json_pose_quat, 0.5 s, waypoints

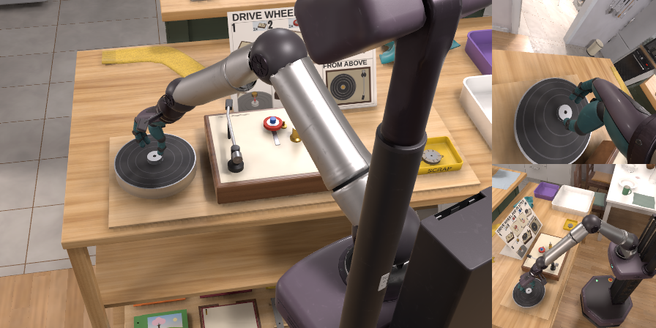R 709 176 94, 0 0 -100, 94 34 0, 40, tips 15 19 124, 24 75 125, 6 75 126, -10 40 66, -21 39 59. Base. Camera -392 533 1112, 63 -36 -69, -50 -87 0
{"arm": {"position": [0.709, 0.176, 0.094], "rotation": [0.000, 0.573, 0.819, -0.001], "gripper": 0.040, "thumb": [0.015, 0.019, 0.124], "index": [0.024, 0.075, 0.125], "middle": [0.006, 0.075, 0.126], "ring": [-0.010, 0.040, 0.066], "little": [-0.021, 0.039, 0.059]}, "base": [0.000, 0.000, 0.000]}

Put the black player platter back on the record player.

{"arm": {"position": [0.708, 0.174, 0.059], "index": [0.024, 0.074, 0.125]}}
